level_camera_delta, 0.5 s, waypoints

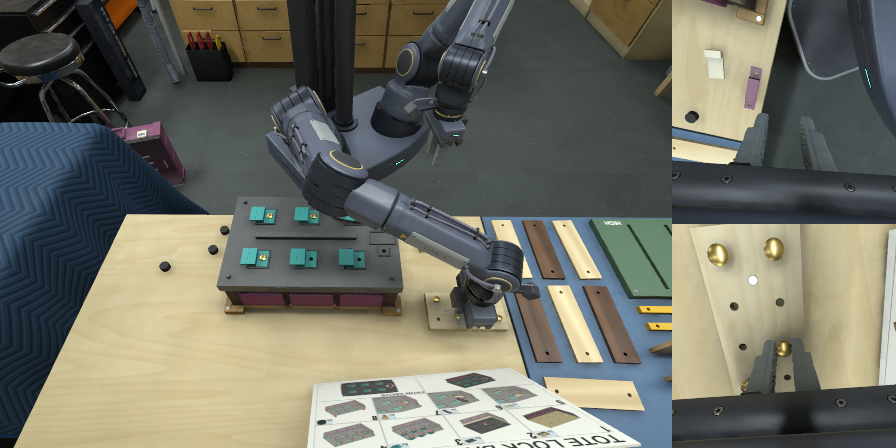R 273 728 278, 0 100 0, -2 0 -100, 14. L 236 568 621, 0 100 0, -15 0 99, 30. Base. Camera 770, -1 81 59, 100 1 0

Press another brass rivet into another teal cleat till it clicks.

R480435506500500500495 L500500500500500500500 B500500500
